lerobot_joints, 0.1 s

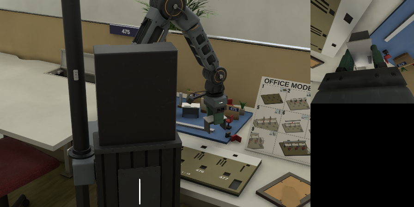R joints 74 22 128 -1 26 7, 158 -354 122, 2 -8 -100, 99 17 0, 47. Torso joints 489. Base. Camera -1267 136 812, 91 -16 -39, -17 -99 0
{"j1.pos": 74.4, "j2.pos": 21.7, "j3.pos": 127.7, "j4.pos": -0.6, "j5.pos": 26.0, "j6.pos": 6.6, "grip.pos": 50, "t1.pos": 489.4, "forward.pos": 0.0, "left.pos": 0.0, "turn_left.pos": 0.0}

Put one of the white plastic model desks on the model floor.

{"j1.pos": 81.8, "j2.pos": 17.7, "j3.pos": 131.9, "j4.pos": -1.4, "j5.pos": 27.9, "j6.pos": 16.4, "grip.pos": 39, "t1.pos": 489.4, "forward.pos": 0.0, "left.pos": 0.0, "turn_left.pos": 0.0}
